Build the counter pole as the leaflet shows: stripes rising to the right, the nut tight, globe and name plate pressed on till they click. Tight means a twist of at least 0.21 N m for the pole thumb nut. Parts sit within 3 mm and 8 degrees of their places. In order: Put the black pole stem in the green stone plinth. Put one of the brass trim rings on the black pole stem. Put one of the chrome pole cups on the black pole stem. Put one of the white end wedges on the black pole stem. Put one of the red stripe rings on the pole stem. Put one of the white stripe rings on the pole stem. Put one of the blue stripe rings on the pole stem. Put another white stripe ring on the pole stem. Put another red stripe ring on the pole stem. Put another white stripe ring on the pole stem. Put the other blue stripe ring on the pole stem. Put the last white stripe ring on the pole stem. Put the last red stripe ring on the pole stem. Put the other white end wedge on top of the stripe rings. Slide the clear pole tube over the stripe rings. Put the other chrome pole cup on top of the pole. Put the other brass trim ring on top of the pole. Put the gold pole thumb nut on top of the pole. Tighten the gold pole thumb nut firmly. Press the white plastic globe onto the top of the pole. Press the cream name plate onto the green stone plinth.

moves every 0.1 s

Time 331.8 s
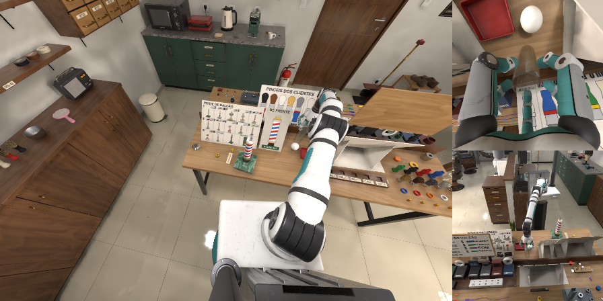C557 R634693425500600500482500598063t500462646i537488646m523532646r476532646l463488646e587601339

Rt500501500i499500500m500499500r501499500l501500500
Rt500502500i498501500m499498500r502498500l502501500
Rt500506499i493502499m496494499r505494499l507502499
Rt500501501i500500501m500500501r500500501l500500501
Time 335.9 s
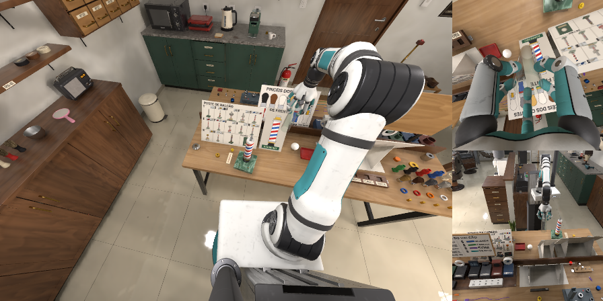C557 R586632402497600503488497599045t500469645i529491645m518525645r482525645l471490645e560541308

R465459481501504502500
R465460481501504503500
R464461480501504503500
R463466480501503502500
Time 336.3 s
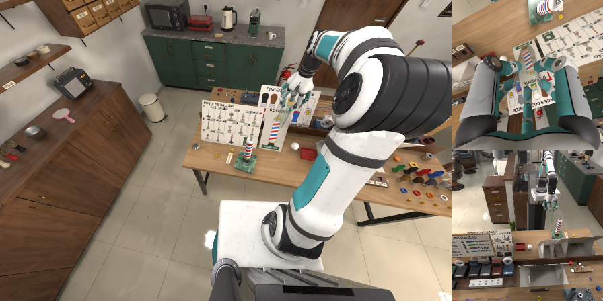C557 R571616394495600505494494600045t500469645i529490645m518524645r482525645l471490645e553533295

R461473479501503502500
R457485477501504503500
R454496476502504503500
R453503475502504502500
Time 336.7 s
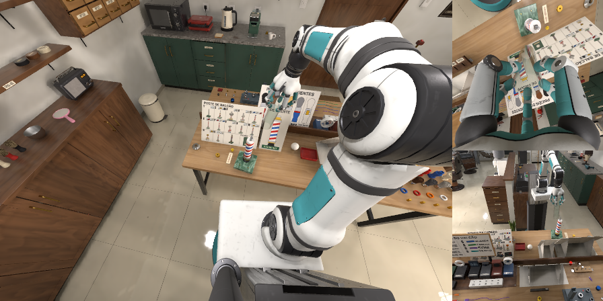C557 R552611385492599508500491600045t500469645i529490645m518524645r482525645l471490645e548529282

R454507475501503502500
R463513479501502502500
R474520484501502502500
R487526490
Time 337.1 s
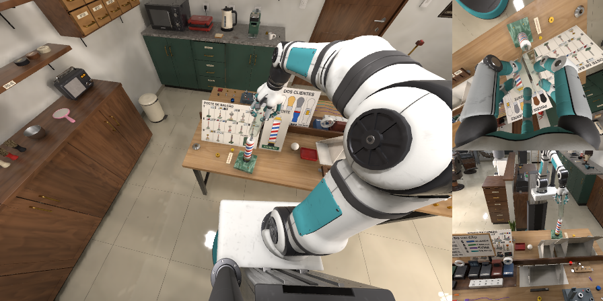C557 R537618378491599510504490599045t500469645i529490645m518524645r482525645l471490645e546527274

R497530494
R502525497
R502516498
R502506498
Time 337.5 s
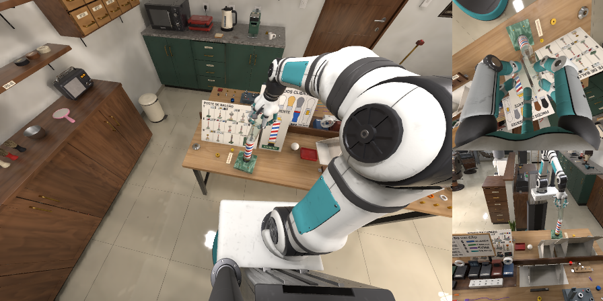C557 R537628376490599510504490599045t500469645i529490645m518524645r482525645l471490645e545528275

hold
R501499498
hold
R501499499
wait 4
R502499499
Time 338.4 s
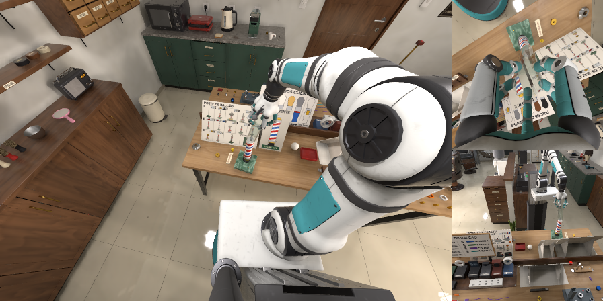C557 R537628376490599510504490599045t500469645i529490645m518524645r482525645l471490645e545528276

R503500499
hold
R502499499
hold
Rr508484492l517508492
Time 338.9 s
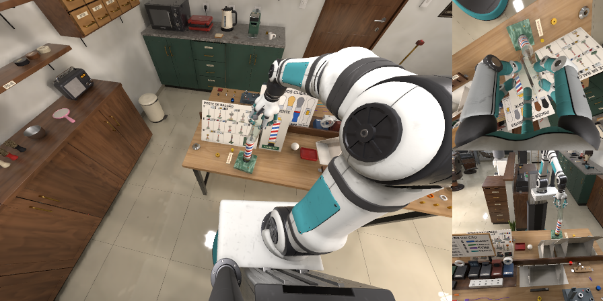C557 R537628376490599510504490599045t500469645i529490645m518524645r482525645l471490645e545528276

R501501499
R502504499500501501500
R502505499
R501505499
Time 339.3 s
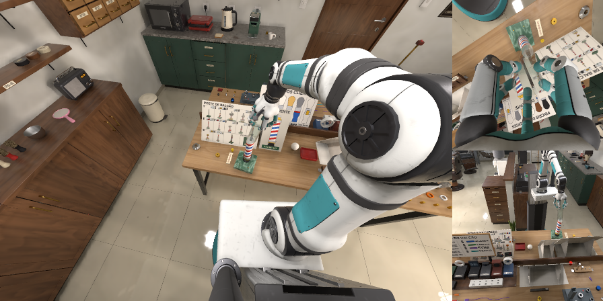C557 R537630377490599510505490599045t500469645i529490645m518524645r481525645l471490645e545528276

R500504500
R499504501499500499500
R497504503498500498500
R495504506496500497500
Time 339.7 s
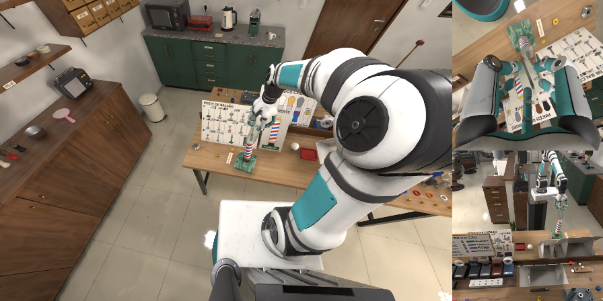C557 R536633378492599508504493600045t500469645i529490645m518524645r481525645l471490645e545528279

R493507507495498495500
R492510509494494494500
R494510506495493495500
R498505502
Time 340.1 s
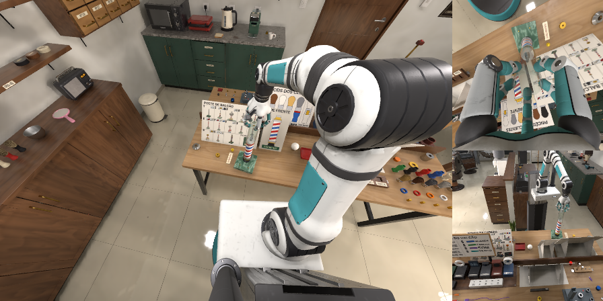C557 R533637381499600499497500600045t500469645i529490645m518524645r481525645l471490645e543531288

hold
hold
hold
R501509500500495500500
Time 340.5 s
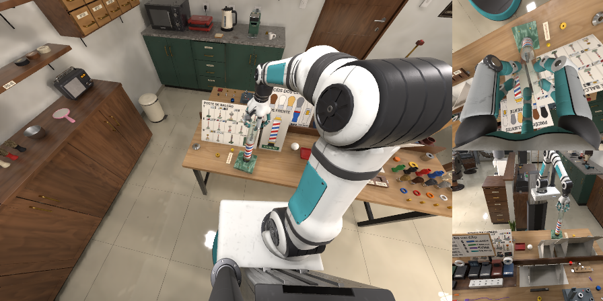C557 R533637381499600500496500600045t500469645i529490645m518524645r481525645l471490645e543531289

R501519500500490500500
R501528499500488500500
R501532499500488500500
R501535498500487500500
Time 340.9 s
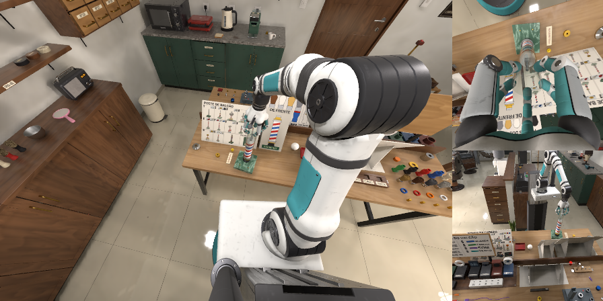C557 R533650381499600499479501598045t500469645i529490645m518524645r481525645l471490645e543533294

R501536498501487500500
R502536498501487500500
R501534498500488500500
R501529498500490500500
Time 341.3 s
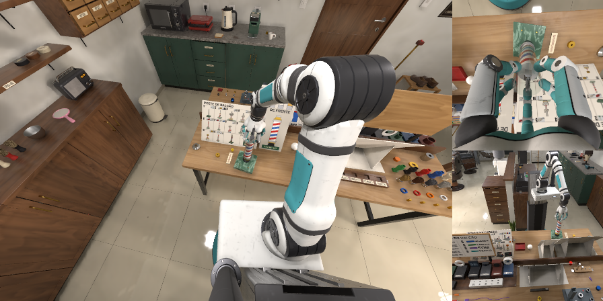C557 R533665381499600499461501592045t500469645i529490645m518524645r481525645l471490645e542536303

R501523499501492500500
R501514499502495500500
R501506498
R501501498499500500500t500512496i483504494m491487494r510487494l516507493
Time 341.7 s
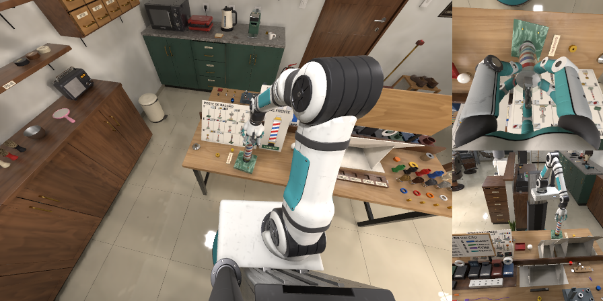C557 R533670381500600501455499589040t500471645i528493644m516522643r483522643l474489644e541538306

R501503499497500500500
R501503499499500501500i483503493
R501504498502501502500t500512495i482503492m491487493r509486493l517509492
R501504498501501499500
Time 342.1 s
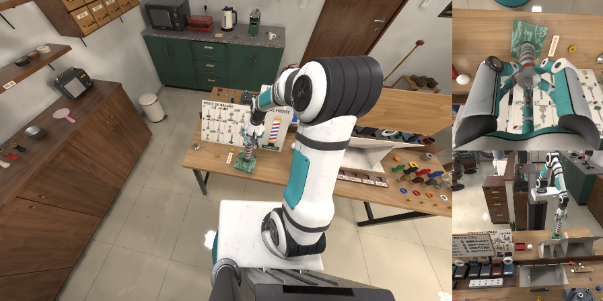C557 R534670381498600500456499590039t500472645i528495645m515522644r486523644l475488645e542538306

R501503499499500497500i481502492
R500503499499500500500
R501504499500500503500
R501504498501500501500
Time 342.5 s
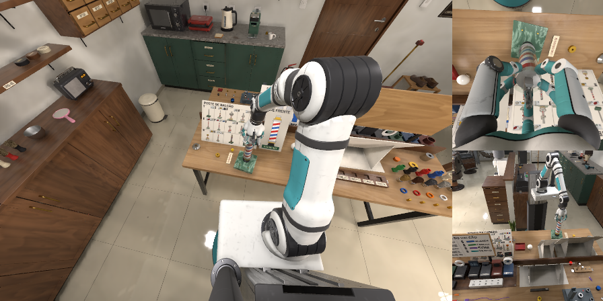C557 R534670381498600500456499590039t500471645i528496645m515522644r486523644l475487645e541539307

R500504499501500498500
R500504498499500499500t500513494m491486493r508485492
R500505499497500501500t500514494
R501506499499500501500
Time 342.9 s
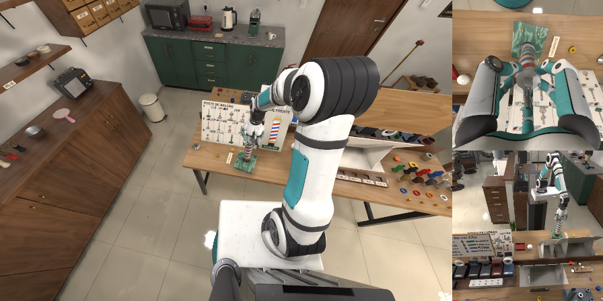C557 R533671381499600498455501589039t500471645i528497645m515522644r486523644l475486645e541539307

R501508499501500500500
R500509498t500499500i499495500m502501501r497500501l500505500
R500509498t500501500i496496500m500499501r499498501l501506500
R500509499t500500501i500496501m502501501r498500501l498503500
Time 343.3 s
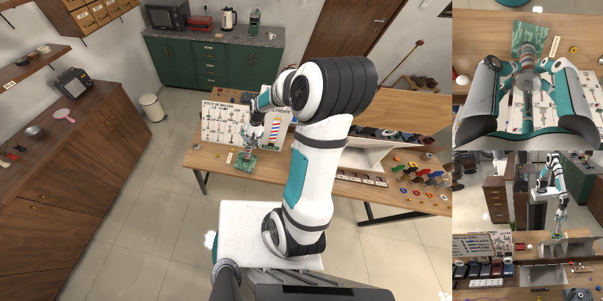C557 R533673381499600499455500589043t500470646i528493645m516524645r484524646l472489646e541539308

Rt500499501i501499501m501501501r499501501l498500500
Rt500497500i503500500m502502500r498502500l497499500
Rt500497500i503499500m502503500r498503500l497499500
Rt500496500i504498500m503504500r497504500l496499500
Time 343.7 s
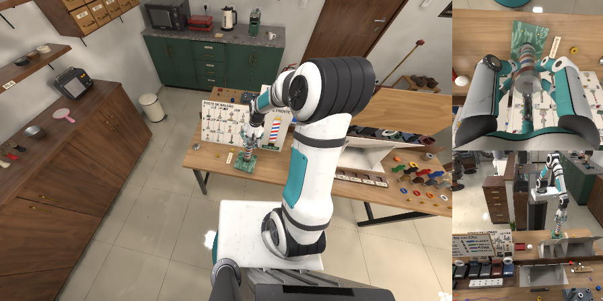C557 R533674381499600499455500590048t500467646i531492646m518526645r482526646l470488646e541540308

Rt500496501i504497501m503504501r497504501l495500501
Rm503503501r497503501
Rt500498500
Rt500496500i505498500m503504500r497504500l496499500
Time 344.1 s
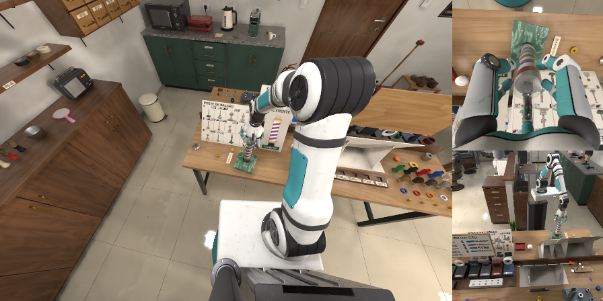C557 R533673381499600499455500590057t500463647i534489647m521529646r479529647l465488647e541540308

R501498499t500493500i508497500m505507500r495506500l493498500
Rt500493500r495506500l493498500
hold
hold
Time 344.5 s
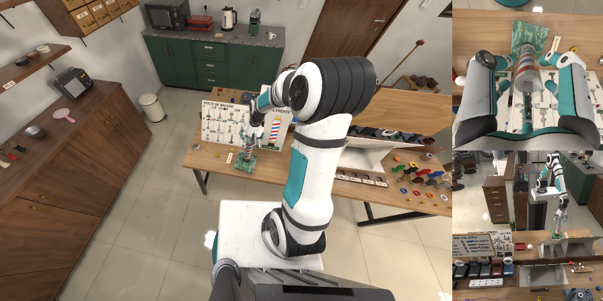C557 R533673381499600499455500590072t500456647i542487647m526536646r474536647l458486647e541539308

hold
hold
R502496499t500502500i498500500m499499500r501498500l502501500
R502494499t500503499i496501499m498497499r502497499l504502499
R502495499t500508498i489503497m494491498r507491497l511504497
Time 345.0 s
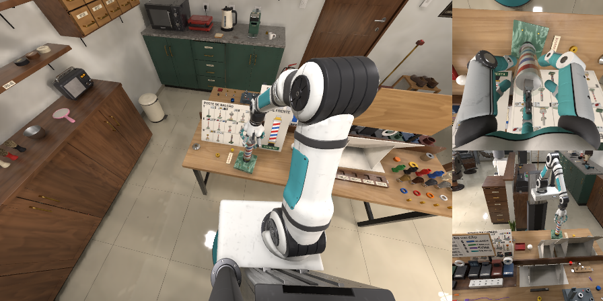C557 R534672381499600499455500590068t500458646i540487646m525534646r475534646l460487647e541539307

Rt500502500i498501500m499498500r502498500l503501500
Rt500503501i497501501m498498501r502498501l503501501
Rt500502501m499499501r501499501l501500501
Rt500504499i495502499m496495499r503495499l506502498
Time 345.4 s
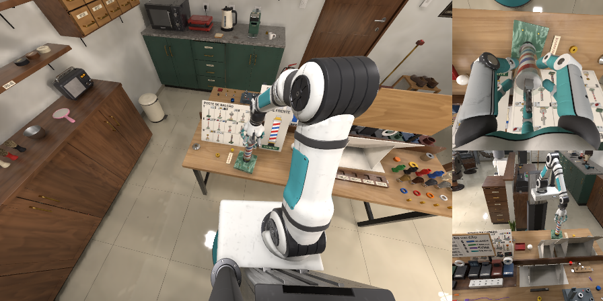C557 R534672381499600499455500590059t500462647i535489647m522530646r478530646l465489647e541539307

Rt500510497i486505495m491488495r509488495l515505495
Rt500501500i499500500m500499500r500500501l500500501
Rt500502500i497501500m499498500r501498500l502501500
Rt500505499i490503497m495493498r505493497l509503497
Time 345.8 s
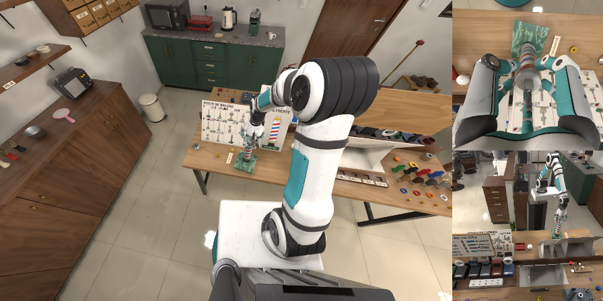C557 R534672381499600499455500590050t500467646i531490646m519526645r481526646l469490646e541539307

Rt500512495i482506492m490486493r511486492l518506492
Rm490487493r510486492l518506492
Rl517506492
Rr509487493
Rr508488494
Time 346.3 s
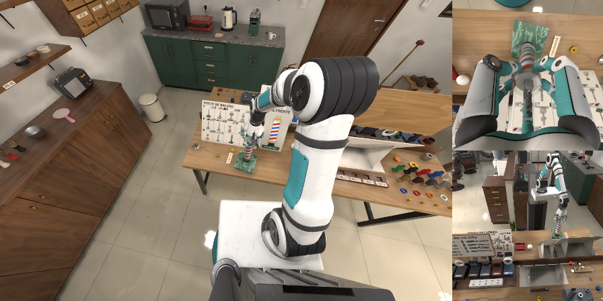C557 R534672381499600499455500590044t500470644i529491645m518524644r483524644l471490645e541539307

R501497499
R501496499l514505493
R501497499501500499500
R500499499502500499500t500510497i484504493m492488494r508487494l516507493
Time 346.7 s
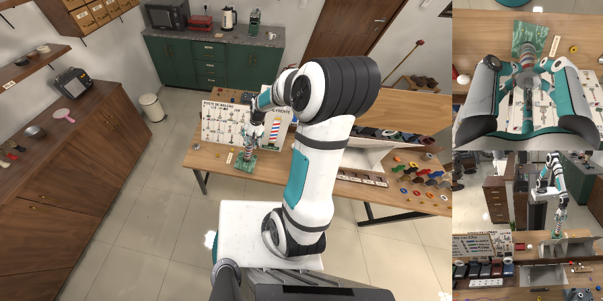C557 R534671381500600500455500590040t500471644i528492644m516522643r485523644l474490644e541539307

R500500499499500500500
R501500498497500501500
R502500499500500501500t500511495i482504492m491487493r508486493
R501503498503500501500t500512495l516509492
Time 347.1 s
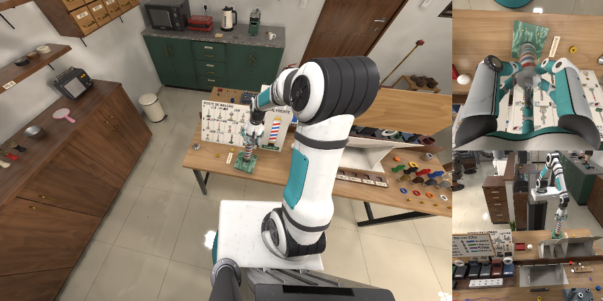C557 R534671381499600499455500589039t500471645i529496644m516522644r487523644l475488645e541539307

R501503497501500499500i481501493m491487493
R501504498497500498500l516510492
R500505499498500501500
R501504499501500503500t500512495m491486493r508485493
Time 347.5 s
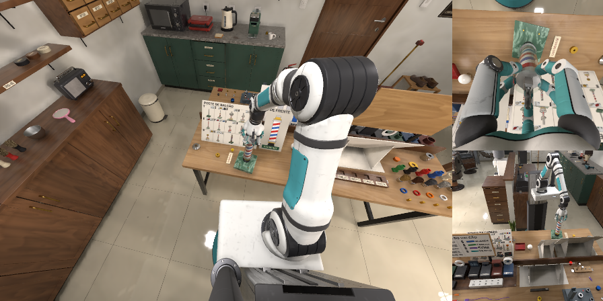C557 R534671381500600498455501589039t500471645i528497645m515522644r486523644l475486645e541539307

R501504497501500500500
R500504498500500497500
R500504499499500499500l516511491
R501504499499500503500i480500491
